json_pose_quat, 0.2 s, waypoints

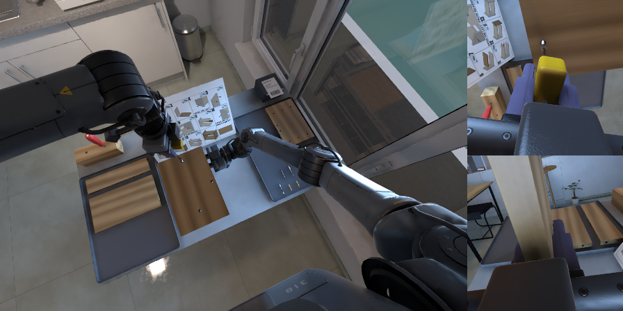R 466 38 207, 0 100 1, 100 0 0, 20. L 464 58 440, -2 0 -100, -94 34 2, 26. Base. Camera 209 -21 963, 30 -13 -94, -40 -92 0
{"right": {"position": [0.466, 0.038, 0.207], "rotation": [0.504, -0.497, -0.496, -0.503], "gripper": 0.020}, "left": {"position": [0.464, 0.058, 0.440], "rotation": [0.008, 0.574, -0.819, -0.004], "gripper": 0.026}, "base": [0.000, 0.000, 0.000]}

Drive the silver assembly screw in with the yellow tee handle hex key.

{"right": {"position": [0.467, 0.039, 0.207], "rotation": [0.503, -0.501, -0.495, -0.501], "gripper": 0.000}, "left": {"position": [0.465, 0.057, 0.441], "rotation": [0.008, 0.574, -0.819, -0.007], "gripper": 0.000}}
